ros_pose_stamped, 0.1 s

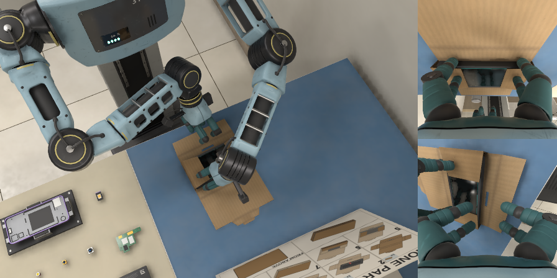R 344 61 853, 34 1 -94, -93 -10 -34, 39, tips 19 -28 113, 19 27 112, -19 28 112, -19 -28 112. L 455 56 827, -32 -1 -95, -2 -100 1, 98, tips 19 57 131, 19 -57 131, -19 -58 131, -19 57 131. Base. Camera 777 -121 1868, -37 17 -91, 48 87 -3
right_pose: {position: {x: 0.3444, y: 0.0609, z: 0.8532}, orientation: {x: -0.732, y: 0.659, z: -0.124, w: 0.121}}
right_gripper: {position: 0.0387}
right_thumb: {thumb_x: 0.0186, thumb_y: -0.0281, thumb_z: 0.1125}
right_index: {index_x: 0.0186, index_y: 0.0268, index_z: 0.1117}
right_middle: {middle_x: -0.0186, middle_y: 0.0275, middle_z: 0.1120}
right_ring: {ring_x: -0.0186, ring_y: -0.0278, ring_z: 0.1121}
left_pose: {position: {x: 0.4547, y: 0.0558, z: 0.8265}, orientation: {x: 0.987, y: -0.009, z: -0.161, w: 0.004}}
left_gripper: {position: 0.0984}
left_thumb: {thumb_x: 0.0188, thumb_y: 0.0574, thumb_z: 0.1314}
left_index: {index_x: 0.0186, index_y: -0.0572, index_z: 0.1314}
left_middle: {middle_x: -0.0186, middle_y: -0.0575, middle_z: 0.1312}
left_ring: {ring_x: -0.0186, ring_y: 0.0574, ring_z: 0.1311}
base: {forward: 0.0000, left: 0.0000, turn_left: 0.000}

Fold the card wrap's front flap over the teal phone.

right_pose: {position: {x: 0.3247, y: 0.0601, z: 0.8576}, orientation: {x: -0.825, y: 0.546, z: -0.106, w: 0.100}}
right_gripper: {position: 0.0535}
right_thumb: {thumb_x: 0.0186, thumb_y: -0.0401, thumb_z: 0.1245}
right_index: {index_x: 0.0186, index_y: 0.0378, index_z: 0.1237}
right_middle: {middle_x: -0.0186, middle_y: 0.0375, middle_z: 0.1240}
right_ring: {ring_x: -0.0186, ring_y: -0.0378, ring_z: 0.1241}
left_pose: {position: {x: 0.4547, y: 0.0560, z: 0.8217}, orientation: {x: 0.987, y: -0.008, z: -0.159, w: 0.004}}
left_gripper: {position: 0.0987}
left_thumb: {thumb_x: 0.0188, thumb_y: 0.0570, thumb_z: 0.1315}
left_index: {index_x: 0.0186, index_y: -0.0575, index_z: 0.1315}
left_middle: {middle_x: -0.0186, middle_y: -0.0529, middle_z: 0.1319}
left_ring: {ring_x: -0.0186, ring_y: 0.0530, ring_z: 0.1322}
base: {forward: -0.0001, left: 0.0001, turn_left: 0.000}
